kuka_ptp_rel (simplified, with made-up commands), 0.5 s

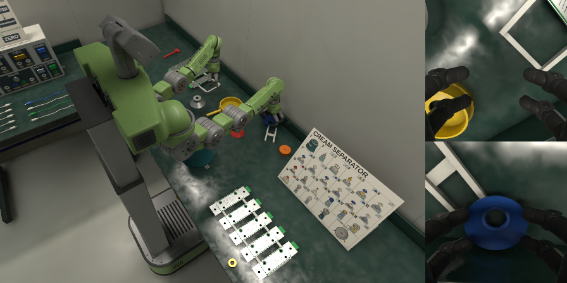R joints -14 59 4 32 145 108 62, 707 -47 814, 9 2 -100, -11 99 1, 55, tips 19 -35 138, 18 36 138, -18 36 138, -18 -36 138. L joints 16 21 60 30 124 143 -24, 593 343 880, 0 0 -100, 67 75 0, 57, tips 19 37 137, 18 -37 137, -18 -37 137, -18 36 137. Torso joints 622. Base. Camera -136 -773 1919, 34 54 -77, 83 -55 -2

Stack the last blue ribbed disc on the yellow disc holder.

R: PTP_REL {A1 0.19, A2 -10.11, A3 9.59, A4 8.05, A5 -5.73, A6 10.92, A7 -5.96}
R: GRIP(40.5)
L: GRIP(57.2)
